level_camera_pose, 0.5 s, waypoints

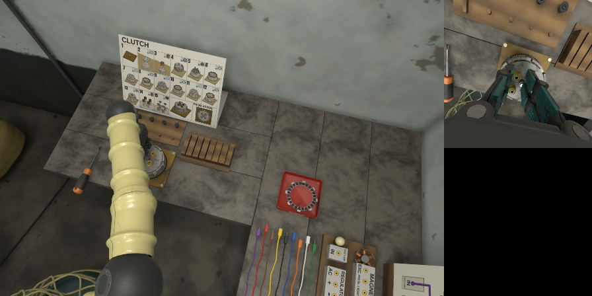R -293 947 423, 0 100 1, 97 0 -25, 24. Base. Camera 1071, 0 91 40, 100 0 0
R427737356500600501597500475024 B500500500

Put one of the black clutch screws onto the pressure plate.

R446746384500600500597500474024
